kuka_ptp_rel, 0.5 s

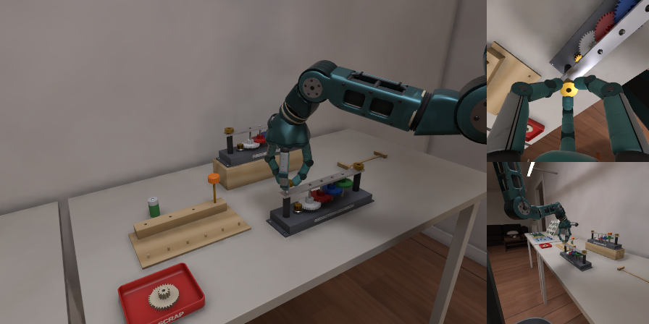R joints -32 -1 103 -10 -64 -165, 396 177 921, 0 0 -100, -95 -31 0, 19, tips 0 -17 151, 16 9 152, -16 9 151. Torso joints 836. Base. Camera -151 546 1257, 83 -39 -40, -44 -90 -3

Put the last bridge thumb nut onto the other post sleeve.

PTP_REL {A1 0.22, A2 0.15, A3 -1.92, A4 0.00, A5 1.78, A6 0.10}
GRIP(17.2)
SET_thumb({thumb_x 1.0, thumb_y -0.7, thumb_z 0.8})
SET_index({index_x -1.0, index_y 0.0, index_z -1.0})
